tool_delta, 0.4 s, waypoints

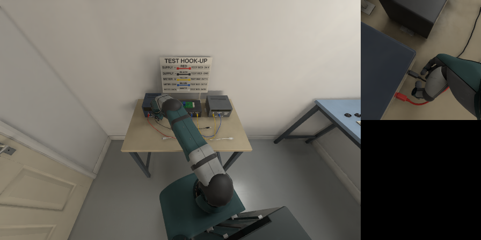R -228 799 709, -66 70 28, 71 70 -6, 12, tips 18 28 106, 18 67 108, 7 43 74. Base. Head -20 50. Camera 840, 0 76 65, 100 0 0

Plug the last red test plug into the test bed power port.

R480501423501494486501t500499500i500500500m500500501 B500500500
